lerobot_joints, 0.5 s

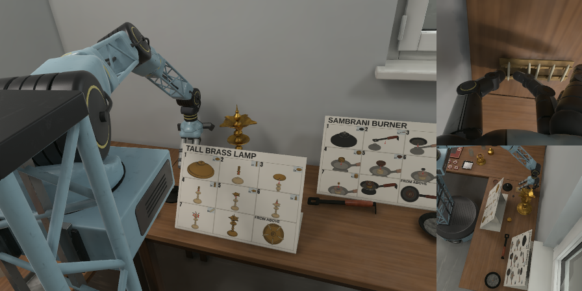R joints -18 87 -26 52 36 49 169, 893 102 44, -3 0 -100, -100 -2 3, 14, tips 0 -20 176, 30 125 157, 0 18 178, -30 124 158. Torso joints 725. Camera -279 -336 805, 83 23 -50, 22 -97 -7
{"j1.pos": -18.3, "j2.pos": 87.4, "j3.pos": -26.2, "j4.pos": 52.0, "j5.pos": 36.4, "j6.pos": 49.1, "j7.pos": 169.1, "grip.pos": 9, "thumb_x.pos": 0.0, "thumb_y.pos": -19.8, "thumb_z.pos": 175.6, "index_x.pos": 30.3, "index_y.pos": 124.6, "index_z.pos": 157.0, "middle_x.pos": 0.0, "middle_y.pos": 17.6, "middle_z.pos": 178.1, "ring_x.pos": -30.3, "ring_y.pos": 123.9, "ring_z.pos": 157.8, "t1.pos": 724.6}

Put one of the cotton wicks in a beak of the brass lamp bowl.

{"j1.pos": -17.7, "j2.pos": 89.4, "j3.pos": -26.5, "j4.pos": 48.6, "j5.pos": 35.9, "j6.pos": 51.6, "j7.pos": 170.3, "grip.pos": 9, "thumb_x.pos": 0.0, "thumb_y.pos": -20.1, "thumb_z.pos": 175.4, "index_x.pos": 30.3, "index_y.pos": 125.0, "index_z.pos": 157.2, "middle_x.pos": 0.0, "middle_y.pos": 17.6, "middle_z.pos": 177.7, "ring_x.pos": -30.3, "ring_y.pos": 125.3, "ring_z.pos": 157.1, "t1.pos": 724.6}
